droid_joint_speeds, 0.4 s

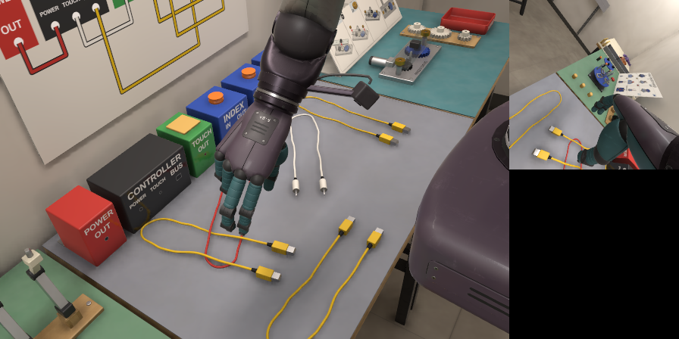R joints -3 35 -1 126 -107 -43 9, 370 136 955, 19 8 -98, -23 97 4, 78, tips 15 0 124, 24 91 125, 6 95 125, -10 40 67, -22 39 60. Torso joints 788. Base. Camera 43 451 1394, 55 -54 -64, -75 -66 -8

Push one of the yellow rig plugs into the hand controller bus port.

[-0.15, 0.55, -0.08, -0.36, -0.14, 0.03, 0.33, 0.57, 0.000, 0.036, -0.001, 0.000, -0.046, 0.001, 0.000, -0.043, 0.000, 0.000, 0.000, 0.000, 0.000, 0.000, 0.000, 0.000, 0.000, 0.000, 0.000]
